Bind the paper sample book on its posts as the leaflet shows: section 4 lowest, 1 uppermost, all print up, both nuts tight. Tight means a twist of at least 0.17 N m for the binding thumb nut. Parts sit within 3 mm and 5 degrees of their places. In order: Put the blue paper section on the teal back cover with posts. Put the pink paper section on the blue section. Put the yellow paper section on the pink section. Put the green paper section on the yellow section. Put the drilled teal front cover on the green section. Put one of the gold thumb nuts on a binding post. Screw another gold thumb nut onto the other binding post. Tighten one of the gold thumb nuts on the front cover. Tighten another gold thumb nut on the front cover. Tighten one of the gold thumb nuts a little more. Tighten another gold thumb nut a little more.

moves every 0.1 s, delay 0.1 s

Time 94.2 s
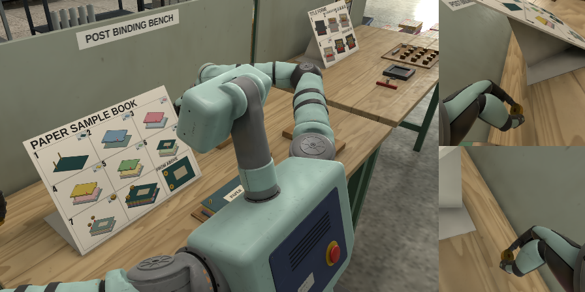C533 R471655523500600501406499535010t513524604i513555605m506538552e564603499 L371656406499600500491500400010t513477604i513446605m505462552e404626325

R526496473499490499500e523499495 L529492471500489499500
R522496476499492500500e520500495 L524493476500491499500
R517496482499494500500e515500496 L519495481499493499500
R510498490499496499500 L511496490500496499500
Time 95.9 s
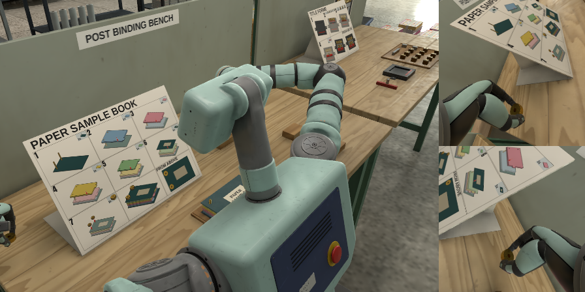C533 R484653510501600500402501520010t513524604i513555605m506538552e581602494 L385654392501600500510500400010t513477604i513446605m505462552e416615301

B460481501
B452478501
B446476500
B443475500
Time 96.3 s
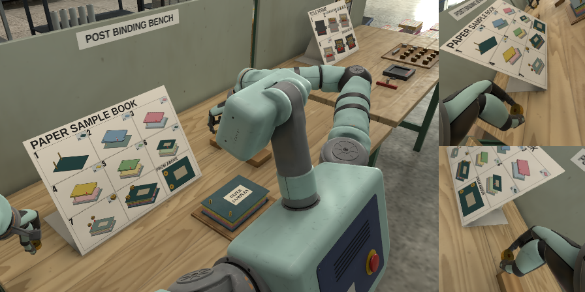C533 R503653505500600500402500520010t513524604i513555605m506538552e599602489 L404653386500600500510500400010t513477604i513446605m505462552e434614295

B443474501
B444475501
B448476500
Rt502510497 B453479500
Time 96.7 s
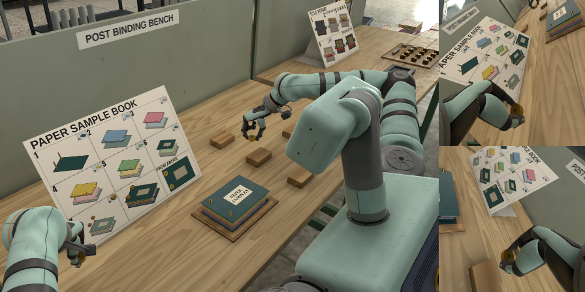C533 R530653496500600500402500520010t513524604i513555605m506538552e625602481 L431653378500600500510500401010t513477604i513446605m505462552e460615287

B461483501
B470487500
B481491500
B492496500
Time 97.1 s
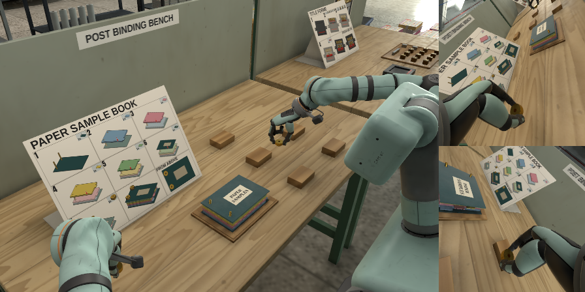C533 R548653491500600500402500519010t513524604i513555605m506538552e643602475 L450653372500600500510500401010t513477604i513446605m505462552e478615282

hold
hold
hold
L503496498
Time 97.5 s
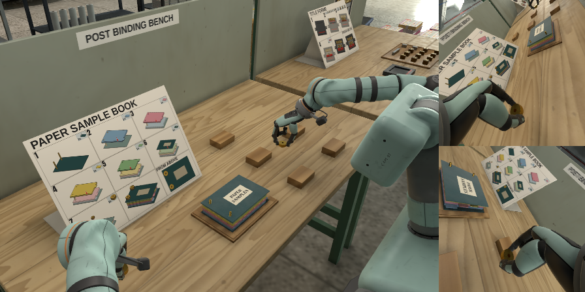C533 R550654491501600500402501520010t513524604i513555605m506538552e645602475 L451654372500600500510500401010t513477604i513446605m505462552e481615281

hold
hold
hold
hold
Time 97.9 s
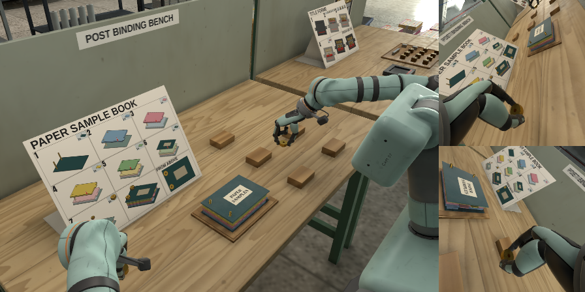C533 R550653490500600500402500520010t513524604i513555605m506538552e646602475 L452653372500600500510500401010t513477604i513446605m505462552e481615281

hold
L508498509
L515499520500499500500
L521500530500498500500
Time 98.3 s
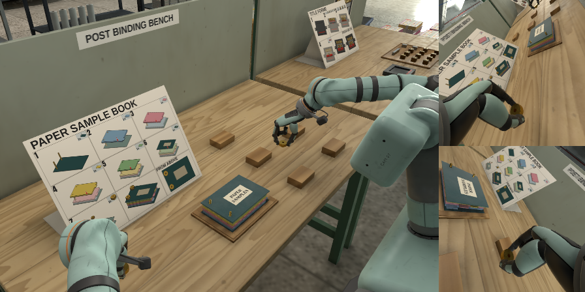C533 R550653490500600500402500520010t513524604i513555605m506538552e646602475 L453653373500600500510500401010t513477604i513446605m505462552e480615282

L527500538500497500500
L530499542500497500500
L531500544501497500500
L531500544501497500500
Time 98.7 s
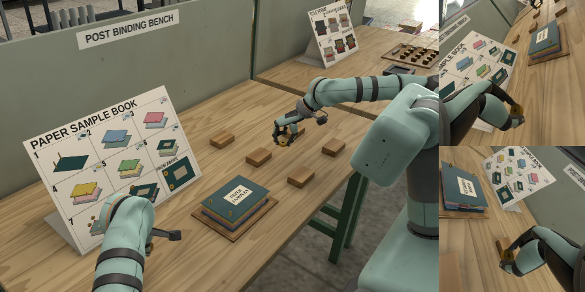C533 R550653490500600500402500520010t513524604i513555605m506538552e645602475 L462654387500600499514499401010t513477604i513446605m505462552e474620294

L531499544501497501500
L531500544501498501500
L532500544501498500500
L531500543501497500500
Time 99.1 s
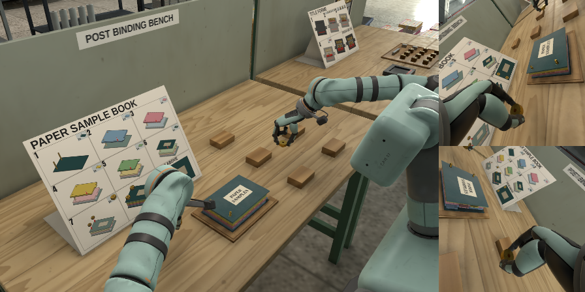C533 R550653490500600500402500520010t513524604i513555605m506538552e646602475 L477655410500600500518500402010t513477604i513446605m505462552e471623314

L529500541501497500500
L525500536501498500500
L521500529500498500500
L515499521
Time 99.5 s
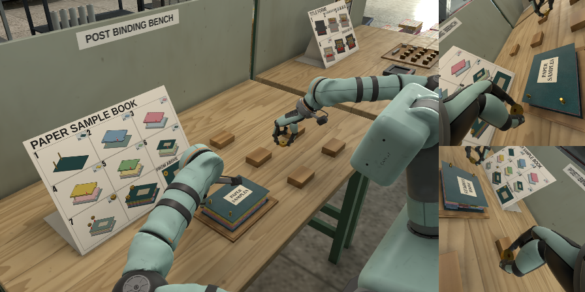C533 R550653490500600500402500520010t513524604i513555605m506538552e646602475 L490655428500600500522500402010t513477604i513446605m505462552e472623335

Rt500510498i501489497 L510499513501499500500
L505499506
hold
hold
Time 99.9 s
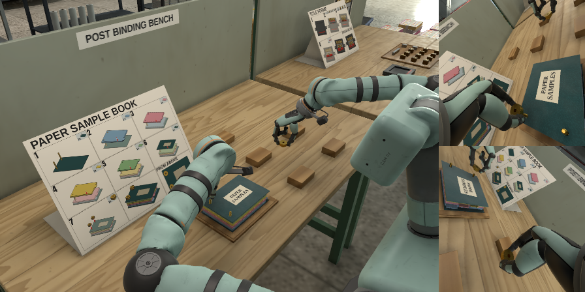C533 R550653490500600500402500520010t513524604i513555605m506538552e646602475 L495656435500600500524500403010t513477604i513446605m505462552e475623343

hold
hold
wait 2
L499499498
hold
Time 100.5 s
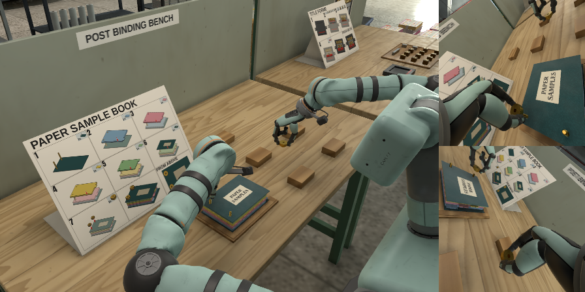C533 R550653490500600500402500520010t513524605i513555605m506538552e646602475 L495656435500600500524500403010t513477604i513446605m505462552e475623343

L500498498
hold
hold
L500503498
L500508497
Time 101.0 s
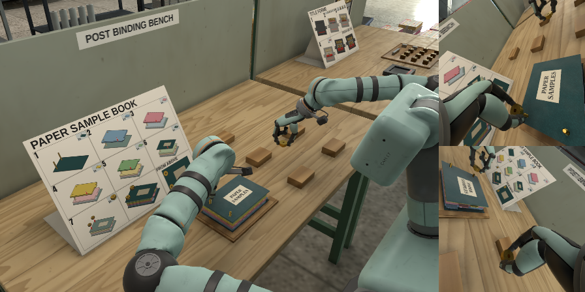C533 R550653490500600500402500520010t513524605i513555605m506538552e646602475 L495656435500600500524500403010t513477604i513446605m505462552e475623343

L501506497
L501502498
L500500499
L500500499
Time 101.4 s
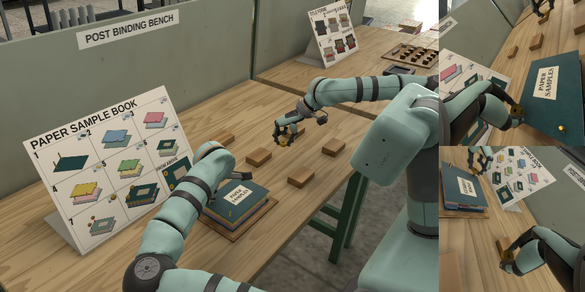C533 R550653490500600500402500520010t513524605i513555605m506538552e646602475 L495659435500600500524500403010t513477604i513446605m505462552e474625342

L500500499
L501500499
L501501498
hold
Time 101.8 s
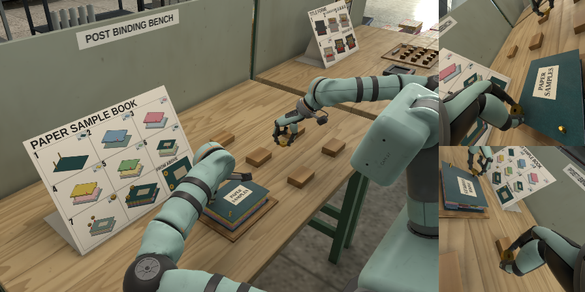C533 R550653490500600500402500520010t513524605i513555605m506538552e646602475 L495660435500600500524500403010t513477604i513446605m505462552e474625342

hold
L500499499
hold
hold
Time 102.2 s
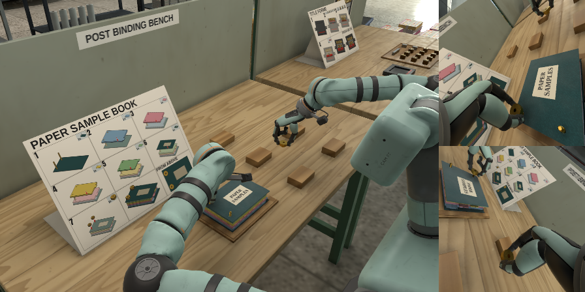C533 R550653490500600500402500520010t513524605i513555605m506538552e646602475 L495660435500600500524500403010t513477604i513446605m505462552e474626342

hold
hold
L500500498
L500502498500502500500
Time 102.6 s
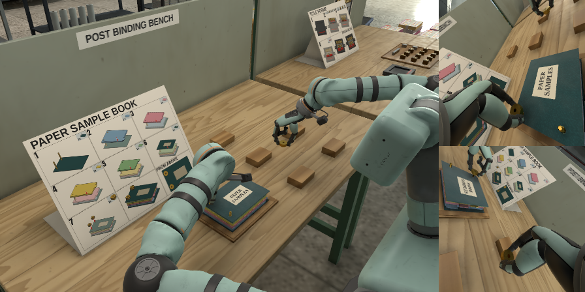C533 R550653490500600500402500520010t513524605i513555605m506538552e646602475 L495660435500600500524500403010t513477604i513446605m505462552e474626342

L500502498500508500500
L500502498500516500500
L501501498500529500500
L501499498500540500500
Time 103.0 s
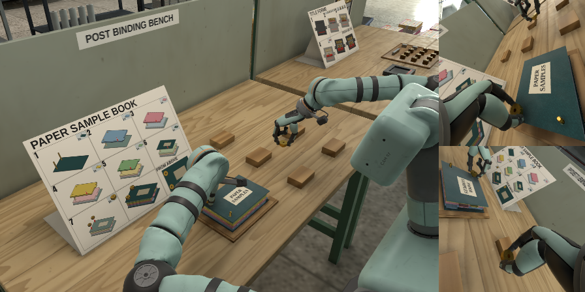C533 R550653490500600500402500520010t513524605i513555605m506538552e646602475 L495662435500600500505500400010t513477604i513446605m505462552e474628341

L500498499500546500500
L500499499500547500500
L500499498501538500500
L501498498501526500500
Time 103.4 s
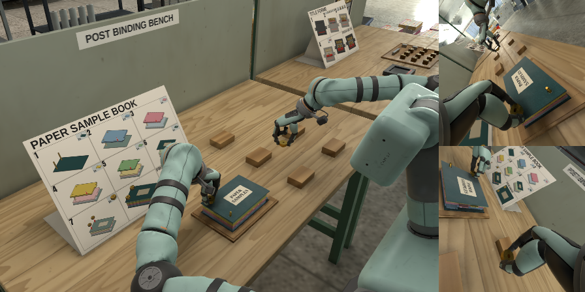C533 R550653490500600500402500520010t513524605i513555605m506538552e646602475 L495662435500600500441500419010t513477605i513446605m505462552e476633345

L501498499500514500500
hold
hold
L500499498t499492498i501508498
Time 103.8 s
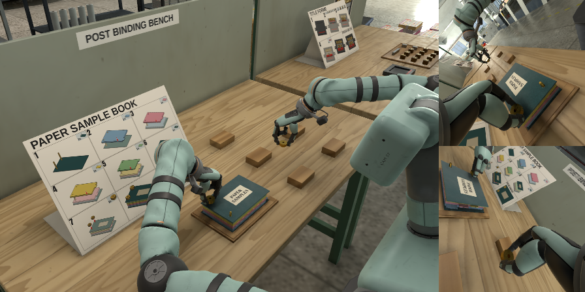C533 R550653490500600500402500519010t513524605i513555605m506538552e646602475 L495662435500600500428500431010t513477605i513446605m505462552e478634349

Lt500497499i501503499
Lt500501500i500499500
Lt500501500i500499500
Lt500502500i500498500
Lt500503500i500498500
Lt500506500i500494500m500500502
Lt500510500i500490500m500501505
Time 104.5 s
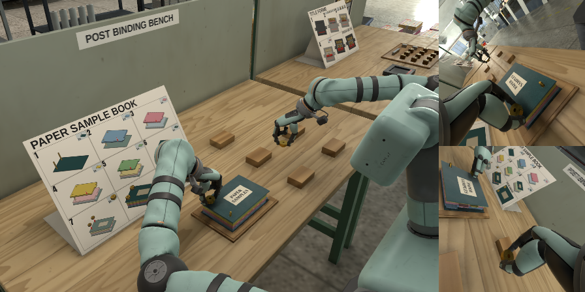C533 R550653490500600500402500520010t513524605i513555605m506538552e646602475 L495662435500600500428500431014t513480605i513443605m505462552e478634349

Li500491500
Lt499505500m500500505
Lm500500505
hold
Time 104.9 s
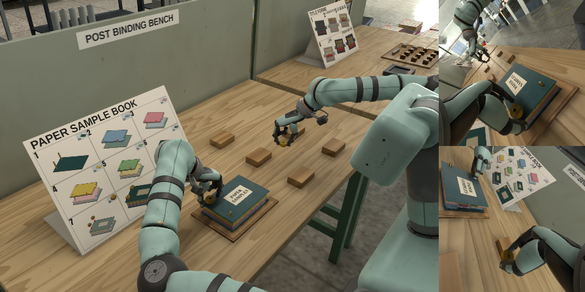C533 R550653490500600500402500520010t513524605i513555605m506538552e646602475 L495662435500600500428500431028t513489605i513433606m505463558e478634349

Lm500500503
hold
R499498497500499500500 L501496499
R495499489500494500500 L500488498
R489499480500487500500 L498479495
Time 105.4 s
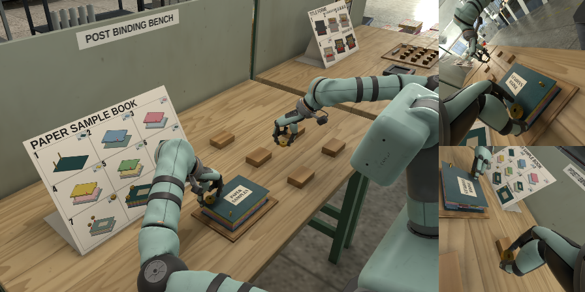C533 R550653490500600500402500519010t513524605i513555605m506538552e645602475 L495661435500600500428500431028t513489605i513433605m505463562e478634349

R483499471500480500500 L491477484500498501500
R478499463500475500500 L482479472500495500500
R476499458500472500500 L475485463500494500500
R474500456500470500500 L473491458500493500500
